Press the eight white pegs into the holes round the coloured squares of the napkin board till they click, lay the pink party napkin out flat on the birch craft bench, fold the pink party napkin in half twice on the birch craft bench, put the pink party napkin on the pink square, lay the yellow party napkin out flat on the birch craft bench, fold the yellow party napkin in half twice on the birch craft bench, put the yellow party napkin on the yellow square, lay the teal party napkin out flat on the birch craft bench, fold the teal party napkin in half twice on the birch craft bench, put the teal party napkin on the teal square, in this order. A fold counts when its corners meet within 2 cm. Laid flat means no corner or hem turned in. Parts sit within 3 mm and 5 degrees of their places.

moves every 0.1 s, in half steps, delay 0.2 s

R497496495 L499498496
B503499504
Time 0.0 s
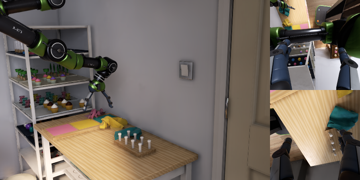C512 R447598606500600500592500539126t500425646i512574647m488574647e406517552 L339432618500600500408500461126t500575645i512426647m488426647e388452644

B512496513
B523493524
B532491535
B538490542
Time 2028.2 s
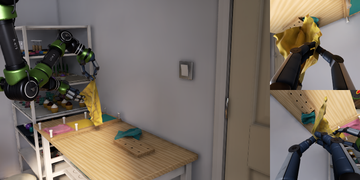C512 R444555597524593528403525499000t500497645i512507648m488511646e385552514 L422588619582556512500479598000t500509646i512496648m488496646e291551587

R493520464505490503500 L480480496510520520500
R493522464506490501500 L481480494510520520500
R493524464506492501500 L481480492508520520500
R491528464506492501500 L484478491508520520500
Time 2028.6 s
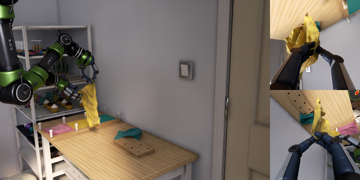C512 R443558591521592533403523495000t500497645i512507648m488511646e381553505 L419585618575565507514474596000t500509646i512496648m488496646e289550586

R491530466505492503500 L484478491508520520500
R492532468505492503500 L485478491510520520500
R492532470505492503500 L484478489510520520500
R492530470506492501500 L486478489510520520500
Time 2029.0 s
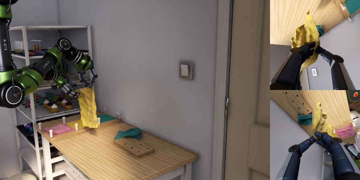C512 R442563586518591537403523491000t500497645i512507648m488510646e376553496 L416582617568574502528472592000t500508646i512496648m488496646e289550585

R490530469504492501500 L484480487510520520500
R488530467504492501500 L484478487508520520500
R488530469506492501500 L482478486508520520500
R488530469505492503500 L482478488508520520500
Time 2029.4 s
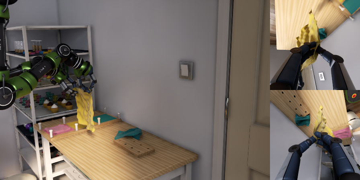C512 R441569581515590540403521487000t500497645i512507648m488510646e371552489 L414578615558581499542471586000t500508646i512496648m488496646e290550585

R489526473 L485480491507518516500
R492520480504496501500 L489484492506514513500
R494512489502496500500 L493490495
R497506493
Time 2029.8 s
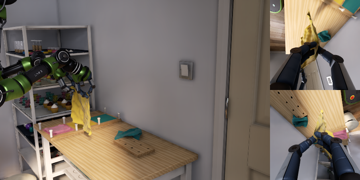C512 R439574576511590543404520483000t500497645i512507648m488511646e366551483 L411575613548587497554473579000t500508646i512496648m488496646e292551585

hold
hold
hold
hold
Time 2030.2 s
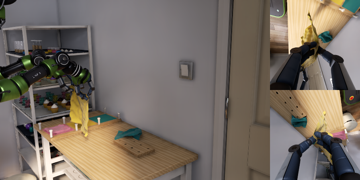C512 R439575575510589544404520482000t500497645i512507648m488510646e364550482 L410574613545589497558473577000t500508646i512496648m488496646e293551585

hold
R498500500 L498500502
R498500502
hold
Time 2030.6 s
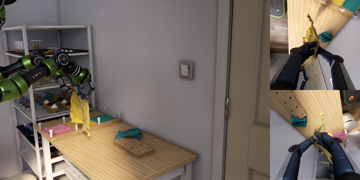C512 R439575575510589544404520482000t500497645i512507648m488510646e364550482 L410574613545589497558474577000t500508646i512496648m488496646e293551585

hold
L498498500502500500500
hold
hold
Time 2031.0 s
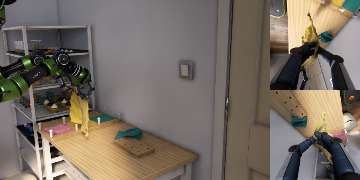C512 R439575575510589544404520482000t500497645i512507648m488510646e364550482 L410574613545589497558474577000t500508646i512496648m488496646e293551585

hold
hold
hold
hold
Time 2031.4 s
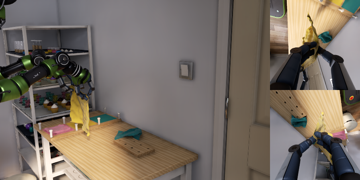C512 R439575575510589544404520482000t500497645i512507648m488510646e364550482 L410574613545589497558473577000t500508646i512496648m488496646e293551585

hold
hold
hold
hold
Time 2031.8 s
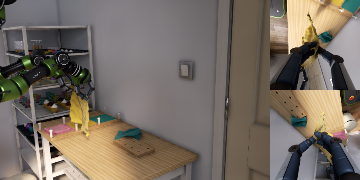C512 R439575575510589544404520482000t500497645i512507648m488510646e364550482 L410574613545589497558473577000t500508646i512496648m488496646e293551585

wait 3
R500498498
R501498496 L498500502
R501498494 L495500503
R501498494 L495500503
R501500494 L495500503
R503500495 L495500503
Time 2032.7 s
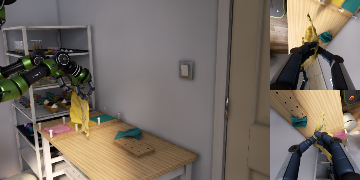C512 R439575575510589544404520482000t500497645i512507648m488510646e364550482 L410574614545589497558473577000t500508646i512496648m488496646e293551585

R503500495 L495500503
R503498495 L495500505
R503498495 L495498505
R504498493
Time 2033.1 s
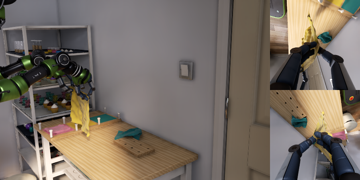C512 R440575574510589544404520482000t500497645i512507648m488511646e363550482 L409574614545589497558473577000t500508646i512496648m488496647e292551585

R498500500t500508496i500490496m500495498 L498498498
R496500501
hold
Rm500496498
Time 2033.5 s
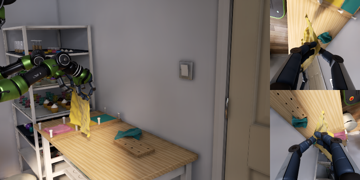C512 R440575573510589544404520482000t500497645i512507648m488511646e363550482 L409574615545589497558473577000t500508646i512496648m488495647e292551585

hold
hold
Rt500506498i500492497m500497499
hold
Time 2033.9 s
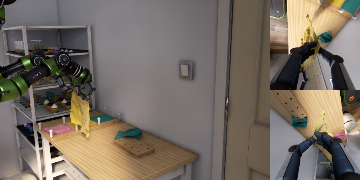C512 R440575574510589544404520482000t500497645i512507648m488510646e363550482 L409574614545589497558473577000t500508646i512496648m488495647e292551585

hold
Rt500506497
hold
hold
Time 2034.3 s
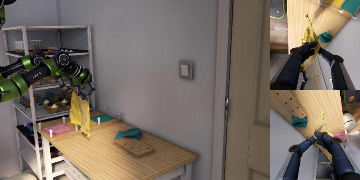C512 R440575574510589544404520482000t500497646i512507648m488511646e363550482 L409574614545589497558473577000t500508646i512496648m488495647e292551585

hold
R487502491 L489504492
R476504485 L478508486
R464506477 L464514477
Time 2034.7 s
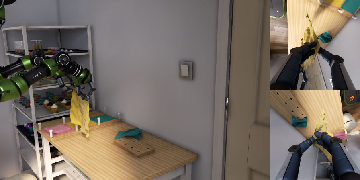C512 R440575574510589544404520482000t500497645i512507648m488511646e363550482 L409574614545589497558473577000t500508646i512496648m488495647e292551585

R455506469 L455518471
R447508467 L449520468
R446510465 L448522465
R445512467 L447522467
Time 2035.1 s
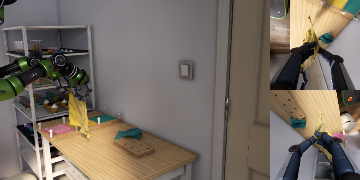C512 R435576571510589544404520482000t500497645i512507648m488511646e360548477 L405577611545589497558473577000t500508646i512497648m488495647e286549584

R447514467 L449522468
R449516468 L451524468
R449520468 L451528468
R451524468 L451530468
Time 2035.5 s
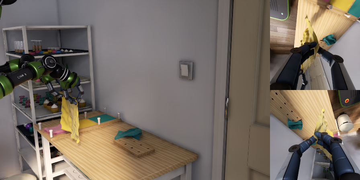C512 R426578565511589544404520482000t500497645i512507648m488511646e356544466 L396580606545589497558473577000t500508646i512497648m488495647e276546586

R453526468 L453532468
R455532469 L455534469
R459538469 L459538469
R463544472 L465544473
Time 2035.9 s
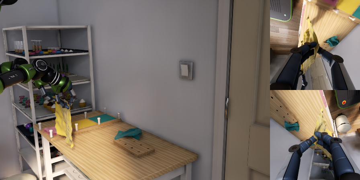C512 R418582559511589544404520482000t500497645i512507648m488511646e355538455 L388585600545589498558473577000t500508646i512497648m488495647e267541590

R470548476 L470548476
R477554483 L477554481498502502500
R484560489 L484560487
R493562496500498502500 L491564492
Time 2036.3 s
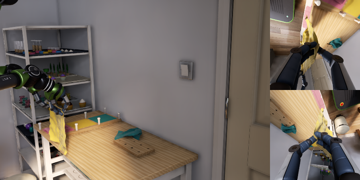C512 R412589555511589544404520482000t500497645i512507648m488511646e359533447 L382592595545589497558473577000t500508646i512497648m488496647e262538598

R498562500 L497564495500500502500
R500564500498500502500 L498564498500500502500
R498564500498500502500 L500564500
R498564500 L502564500
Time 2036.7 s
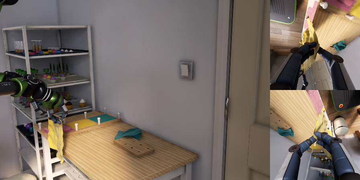C512 R410599553510589544404520481000t500497645i512507648m488511646e360533446 L380603594545589496559474577000t500508646i512497648m488496647e263538600

R500564500500500502500 L502564500498500502500
R500564502500500502500 L502564500
R500564502 L502564500498500502500
R503562505498498502500 L502564502500502502500
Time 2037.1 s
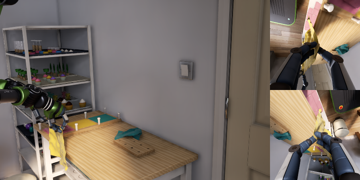C512 R410610553509590543404519481000t500497645i512507648m488511646e361536449 L380613593544590496559475577000t500508646i512497648m488496647e266540599

R507562505 L505562503500502502500
R515562509497498504500 L512560511497502504500
R520560514497498505500 L517558516495502505500
R527556518495498507500 L525554519495502507500
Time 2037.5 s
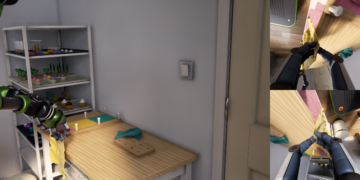C512 R410621554508590542404518480000t500497645i512507648m488511646e361538453 L381624594543590495560476577000t500507645i512497648m488496647e269542597

R530550522495498507500 L526550522495502507500
R528540522495498507500 L526540522496502507500
R523528517 L523530517497502505500
R514516511 L514518511
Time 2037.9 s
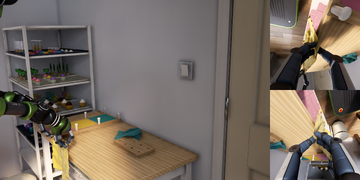C512 R414631557504591540403514479000t500497645i512507648m488511646e359543462 L384634596540591492561480577000t500507645i512497648m488496647e275545591

hold
hold
hold
hold
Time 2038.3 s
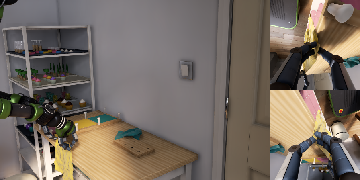C512 R417634559502592539403512478000t500497645i512507648m488511646e359545468 L387638599537592490562483576000t500507645i512497648m488496647e280547588

hold
hold
hold
hold
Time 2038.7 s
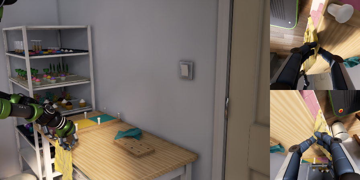C512 R417634559502592539403512478000t500497645i512507648m488511646e360545468 L387638599538592490562483576000t500507645i512497648m488496647e280547588

hold
hold
hold
R508502502500498502500 L505500503500500502500
R515504505497498504500 L511500506497502504500
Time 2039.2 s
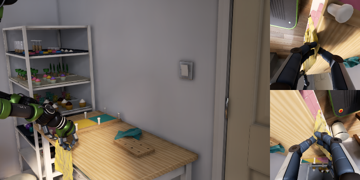C512 R417634559502592539403512478000t500497645i512507648m488511646e360545468 L387638599538592490562483576000t500507645i512497648m488496647e280547588

R524508511497498505500 L518502512497502505500
R527510516495498507500 L521502516495502505500
R533514519495496507500 L525502519495502507500
R535514521495496507500 L527502520495504507500
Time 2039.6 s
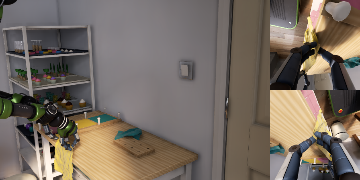C512 R419635560500593538403510477000t500497645i512507648m488511646e359546471 L388638600536593489563484576000t500507645i512497648m488496647e282548587

R537516522494496509500 L529502520496504507500
R536514523494496509500 L527502520496504507500
R538510524 L529502520497502505500
R538508524495498503500 L530502522497502505500
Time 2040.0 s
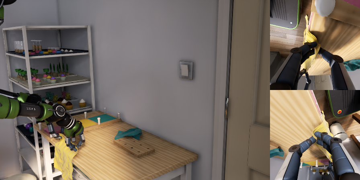C512 R424638563495594535403505475000t500497645i512507648m488511646e361549479 L393639603532594486565489575000t500507646i512497648m488496647e287550585

R536504523 L534502525
R534502523497500504500 L533502527497502504500
R534500523497500504500 L533500527
R534500525497498504500 L533498527498500502500
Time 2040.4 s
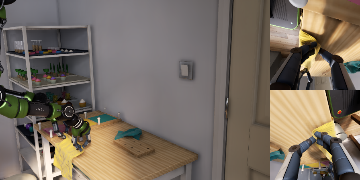C512 R430640567492594532404501473000t500497645i512507648m488511646e366551486 L398639607529594483566493575000t500507646i512497648m488496647e294551585

R534500525 L533498527498500502500
R534500525498498502500 L534498525497502504500
R534500525 L534500525
R534500523497500504500 L534500525
